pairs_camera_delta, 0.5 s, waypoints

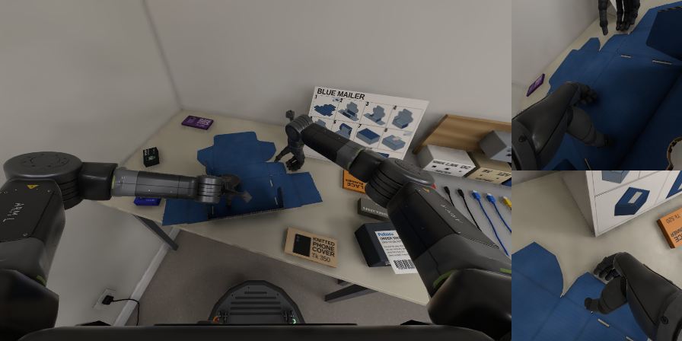R 119 -38 780, -55 50 67, 82 16 55, 52, tips 15 13 124, 21 80 125, 4 80 125, -13 81 122, -27 83 109. L -85 98 694, 0 63 77, -27 75 -61, 84, tips 15 3 124, 21 -96 125, 4 -95 125, -12 -96 122, -27 -94 108. Base. Head 0 49. Camera 1409, 0 -65 -76

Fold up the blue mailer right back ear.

R: position x=-12 y=+5 z=+3 rotation rx=-0.1 ry=+0.0 rz=+0.0 grip=-1 index index_x=+0 index_y=+0 index_z=+0 middle middle_x=+0 middle_y=-2 middle_z=+0 ring ring_x=+0 ring_y=+0 ring_z=+0 | L: position x=-1 y=+11 z=+9 rotation rx=-0.5 ry=+0.0 rz=+0.1 grip=-15 thumb thumb_x=+3 thumb_y=-9 thumb_z=+1 index index_x=+0 index_y=+0 index_z=+0 middle middle_x=+2 middle_y=-9 middle_z=+1 little little_x=-1 little_y=-3 little_z=-2 | base forward=+0 left=+0 turn_left=+0.0 | head pan=+0.1 tilt=+0.0
